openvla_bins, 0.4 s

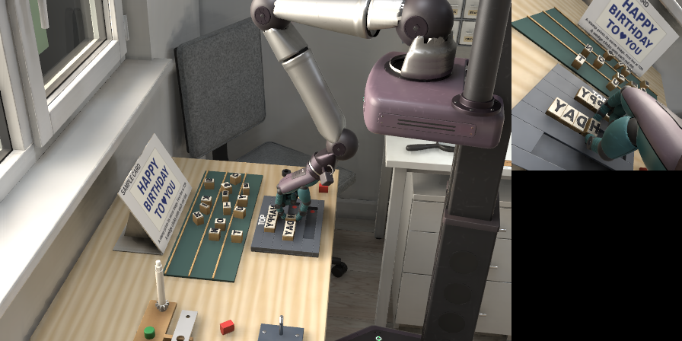R 91 114 1675, 0 86 51, -99 -8 14, 11, tips 15 30 124, 15 66 125, 6 45 63, -10 42 56, -22 42 51. Base. Camera 986, 0 -86 -51

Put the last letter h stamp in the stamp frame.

128 132 127 128 128 128 0 128 128 128 128 128 128 128 128 128 128 128 128 128 128 128 128 128 128
